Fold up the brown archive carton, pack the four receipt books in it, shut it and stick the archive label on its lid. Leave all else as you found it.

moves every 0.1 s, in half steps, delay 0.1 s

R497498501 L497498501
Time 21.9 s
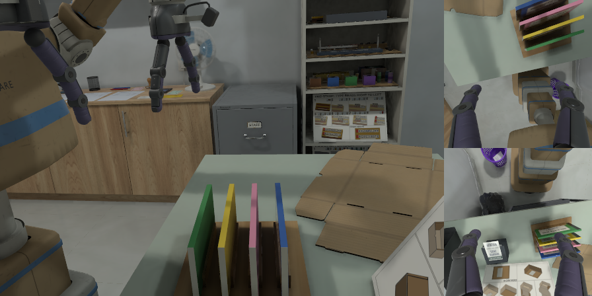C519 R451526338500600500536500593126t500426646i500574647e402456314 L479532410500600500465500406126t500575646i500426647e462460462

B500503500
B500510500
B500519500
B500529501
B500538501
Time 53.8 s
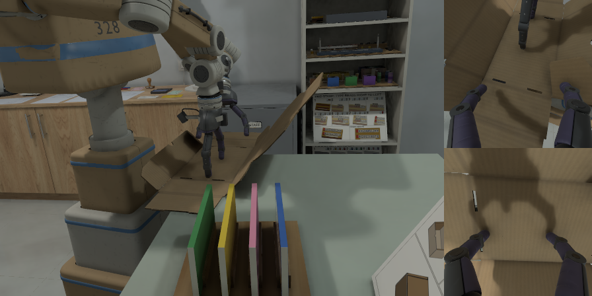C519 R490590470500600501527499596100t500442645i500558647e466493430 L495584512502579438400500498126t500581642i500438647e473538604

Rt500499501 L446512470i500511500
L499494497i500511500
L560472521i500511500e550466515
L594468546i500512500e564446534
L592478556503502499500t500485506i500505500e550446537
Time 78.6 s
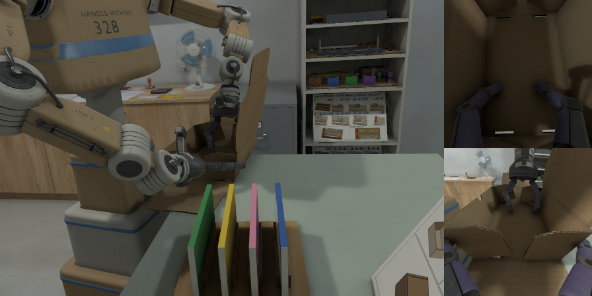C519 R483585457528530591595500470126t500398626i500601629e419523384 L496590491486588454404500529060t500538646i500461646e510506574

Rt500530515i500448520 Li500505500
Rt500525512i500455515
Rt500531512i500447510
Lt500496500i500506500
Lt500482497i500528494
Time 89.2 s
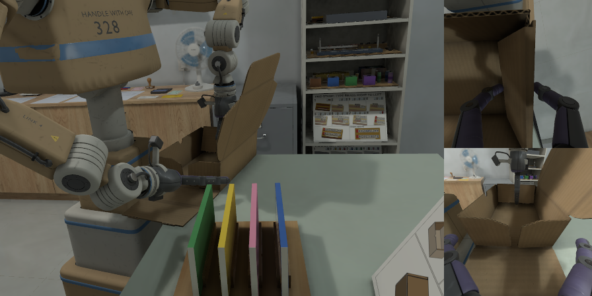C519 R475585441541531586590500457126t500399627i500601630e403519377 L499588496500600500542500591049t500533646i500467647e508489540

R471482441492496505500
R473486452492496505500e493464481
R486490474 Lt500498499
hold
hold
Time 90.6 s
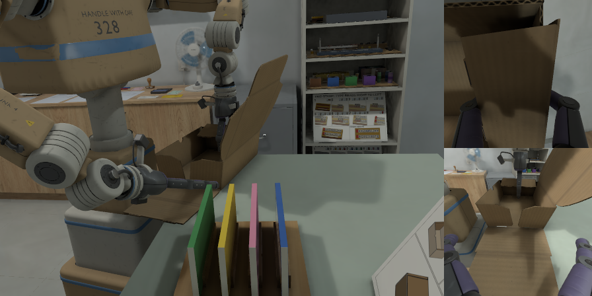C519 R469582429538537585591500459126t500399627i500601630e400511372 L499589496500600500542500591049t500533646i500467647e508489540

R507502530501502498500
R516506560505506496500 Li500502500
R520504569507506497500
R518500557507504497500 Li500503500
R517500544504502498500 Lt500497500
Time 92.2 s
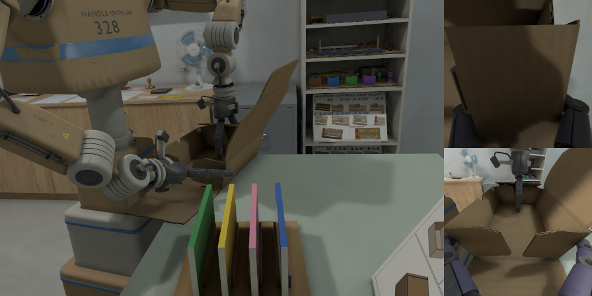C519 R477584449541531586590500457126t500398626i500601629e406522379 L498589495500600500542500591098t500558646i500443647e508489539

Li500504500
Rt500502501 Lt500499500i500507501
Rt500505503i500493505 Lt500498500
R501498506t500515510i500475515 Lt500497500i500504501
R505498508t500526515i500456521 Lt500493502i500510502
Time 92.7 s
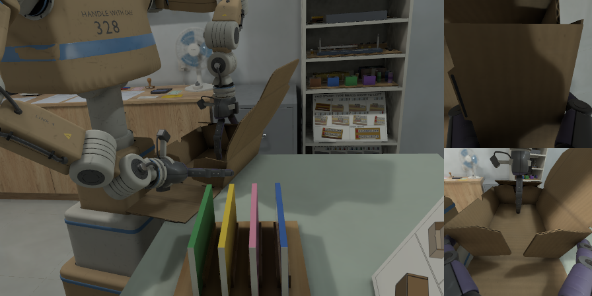C519 R477584450541531586590500457126t500399627i500601629e406522379 L498589495500600500542500591104t500562645i500441646e508489539

Rt500529515i500451519
Rt500527512i500456512 L499494502t500494501i500508501
Rt500530512i500456508 L501474506496502502500t500496500
Rt500524511i500465508 L504448512493502503500t500495500i500503499
Rt500521510i500472508 L507420523490502505500t500505500i500491499e524442556
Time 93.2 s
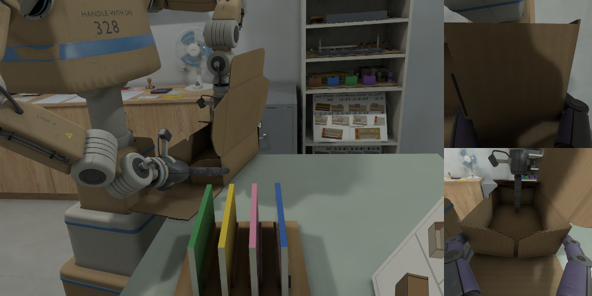C519 R478584450542531586590500456126t500412636i500582641e406522379 L499587495499600499542501591087t500554647i500451648e508488540

Rt500517508i500479507 L510402533486500508500t500506499
Rt500512506i500486505 L516396539480500509500t500507499
R498500503t500509505i500492504 L521400542476500511500
R496500495t500506503i500495502 L524414548471500515500t500500499
R495500485t500504503i500497502 L525432554469500518500t500498500
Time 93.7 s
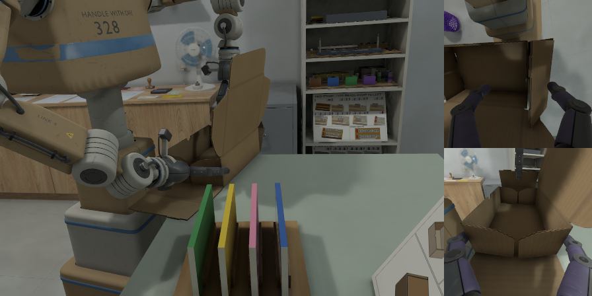C519 R478584450541531586590500457126t500412637i500584640e406522379 L502564502494599484542517589101t500561646i500442647e514474562

R493500477t500503502i500498501 L528450560465500518500
R490500470t500502501i500498501 L529462563463500517500
R490500470t500501500i500499500 L518480542475500513500
R491498473t500500499 L505492518
R495498482t500501501
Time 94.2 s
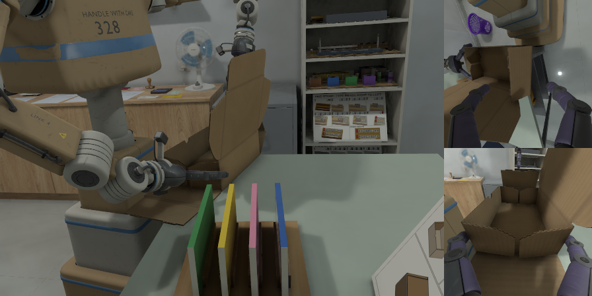C519 R477584445541531586590500457126t500412637i500586639e405521378 L508552515481588458538547580100t500559646i500442647e510475596

Rt500504502i500494503
R498498499t500510506i500486507
Rt500516508i500475510
Rt500515507i500476509
Rt500512506i500480508
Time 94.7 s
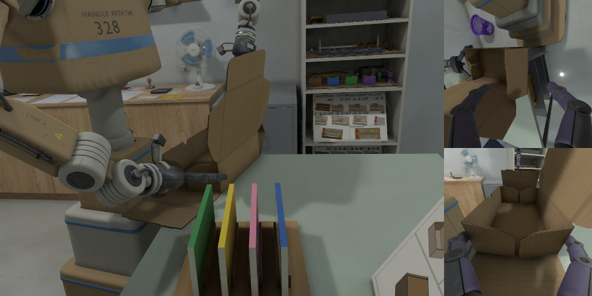C519 R476584443541531586590500457126t500413638i500584639e404520377 L508552515480588457537547580100t500559646i500442647e510475596

Rt500509504i500485506 Lt500499500
R496498500t500505503i500491505 L505508503497502501500t500488500i500511499
R493500496t500503501i500494503 L515526510491502504500
R491500492t500502501i500496502 L517540511490502505500t500490500i500511500
R490500489t500501501i500497502 L510544506491502504500t500495500i500513500e502528504
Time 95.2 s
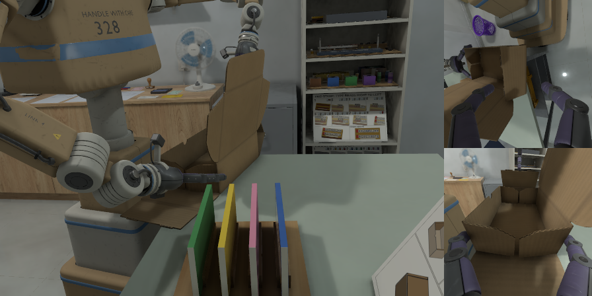C519 R476584442541531586590500457126t500413638i500585640e404520377 L511556516478586454537551578080t500548646i500451646e510477597

R489500491t500501501i500498501e502494497 L502542494492500502500t500497500i500513500e503524492
Rt500501501i500498501 L494544484493500503500t500496500i500512500
Rt500501500i500498501 L490544482494500501500t500493500i500512500
L489546484494500501500t500490500i500512500
Ri500498501 L493532488t500488500i500512500
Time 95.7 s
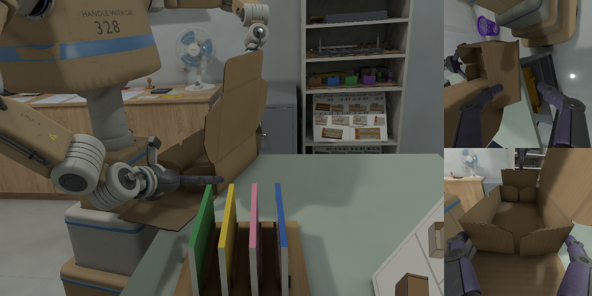C519 R474585440541531586590500457126t500410636i500587639e403519376 L510568513475583450537556574055t500540646i500468647e510485596

Ri500498501 Lt500488500i500512500
L497500501t500488500i500505500
Rt500504503i500495503 Lt500488500i500505500
Rt500505503i500492504 Lt500496499i500508498
Lt500500501i500501500
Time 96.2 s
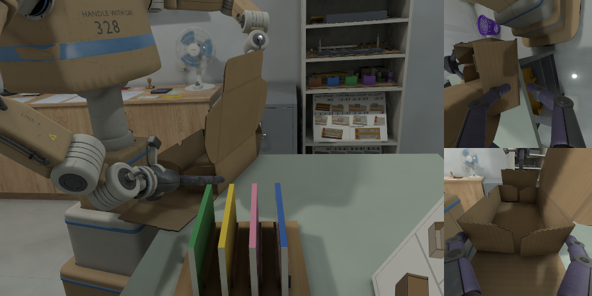C519 R474584441541531586590500457126t500410636i500587638e403519376 L510571512475582449536557574025t500522646i500480646e510488595

Lt500494498i500508497
Rt500503502i500495503 Lt500482493i500522490
Ri500496502 Lt500495498i500506498
Rt500502501 Lt500504502i500492503
Rt500501501i500498501 L492498490499500502500i500486506
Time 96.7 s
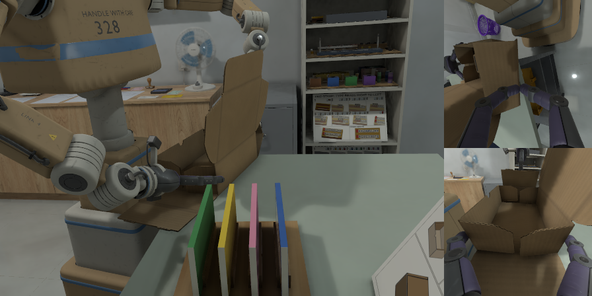C519 R474584440541531586590500457126t500411637i500587639e403519376 L510571512475582449536557574001t500512642i500495642e510488595

Rt500500499i500500499 L484502473496500502500
Rt500498498i500502498 L476500459494498501500t500501501
Rt500498498i500502498 L473494452493498503500
L473494450492500505500
L473500452492500505500
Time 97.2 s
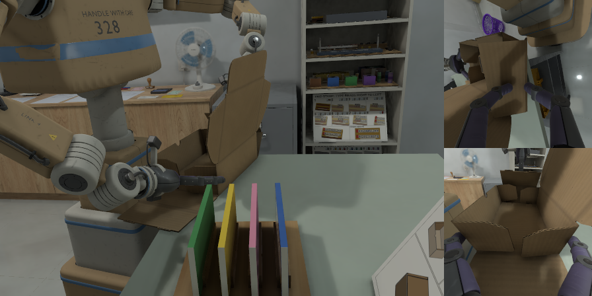C519 R474585440541531586590500457126t500407633i500591635e403519376 L505571503473579446534561572019t500519646i500483646e511491591

L478508460i500498500
R501498503t500505503i500494503 L483514470502500497500
R501498506t500509505i500487507 L488516478517500492500i500499500
R501496506t500514508i500480510 L490514486534500484500i500501500e517468414
R501496506t500514508i500479510 L491514487546500477500
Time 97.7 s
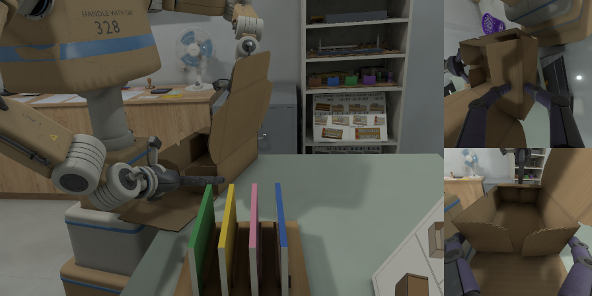C519 R474585441541531586590500457126t500409635i500589637e404519376 L501574494475583450536556575022t500519646i500480647e513494582

R501498506i500483507 L494516491549500475500i500502500
Rt500506503i500489505 L495520492549500475500i500503500
R499498509t500504502i500494503 L494524494548500476500
Rt500502501i500497502 L495528497539500480500
Rt500501501i500499501 L494528501525500487500t500498500i500503500
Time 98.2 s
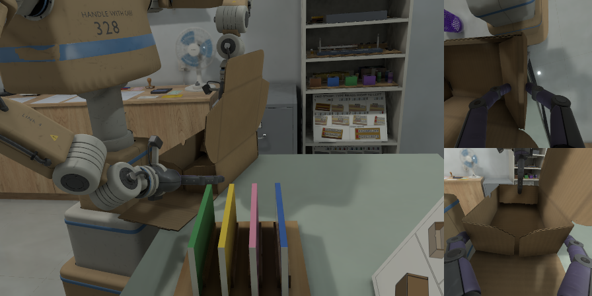C519 R475584441541531586590500456126t500412637i500585639e404519376 L500579492493599488543514589023t500521646i500481647e513485551

Rt500500501i500499500 L495532504515500491500
Rt500499500i500500501 L497534505512500493500t500497499
Ri500500501 L497526505509500496500t500496499i500503499
Ri500499500 Li500503499
Rt500501500i500499500 Li500503499
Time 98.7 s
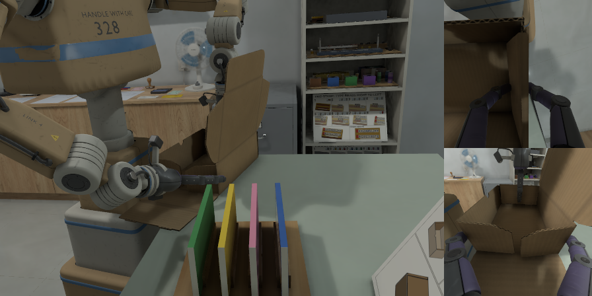C519 R475585441541531586590500457126t500409636i500589638e404519377 L500587493499600500544500590021t500520646i500482647e508489538

L498500503t500496499
Lt500497499
L498502503t500485494i500520492
Rt500500501i500499500 L500502507t500474487i500536480
Rt500498498i500502498 L500504507t500467481i500544470
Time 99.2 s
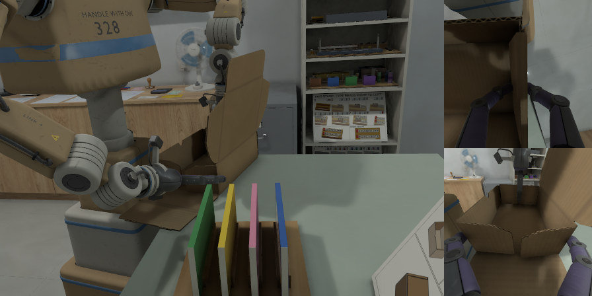C519 R475585441541531586590500457126t500409635i500589636e404519377 L500587493500600500544500590009t500515645i500489644e507489538

Rt500496497i500504498 L501506503t500473484i500534476
Rt500490491i500512493 L502506501t500472484i500535476
Rt500492493
R494494484497500501500
R482488458494500501500t500499499
